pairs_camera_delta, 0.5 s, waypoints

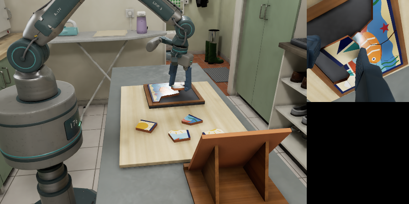R 86 -83 1121, -14 84 52, -81 -39 42, 64. Base. Camera 1355, -2 -90 -44

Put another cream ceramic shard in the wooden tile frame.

position x=+51 y=-26 z=+70 rotation rx=+1.2 ry=+12.6 rz=+5.5 grip=-6 | base forward=+0 left=+0 turn_left=+0.0
